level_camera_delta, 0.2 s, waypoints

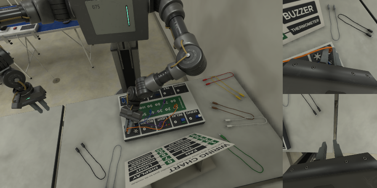R -518 600 347, 6 99 -13, -91 0 -41, 22. L -123 755 291, -27 73 -63, -92 0 39, 11. Base. Camera 831, -5 82 57, 100 6 0

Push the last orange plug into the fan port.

R500500500 L500503500500500500489 B500500500
